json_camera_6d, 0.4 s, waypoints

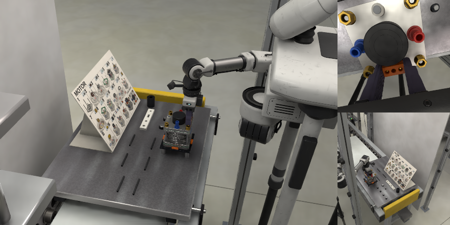R 81 27 1422, -4 83 56, 20 -54 82, 31. Base. Camera 965, 3 -83 -56
{"arm": {"position": [0.081, 0.027, 1.422], "rotation": [-0.978, -0.145, 0.148, 0.204, -0.541, 0.816], "gripper": 0.031}, "base": [0.000, 0.000, 0.000]}

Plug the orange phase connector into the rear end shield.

{"arm": {"position": [0.081, 0.029, 1.423], "rotation": [-0.978, -0.145, 0.148, 0.204, -0.542, 0.816], "gripper": 0.046}, "base": [0.000, 0.000, 0.000]}
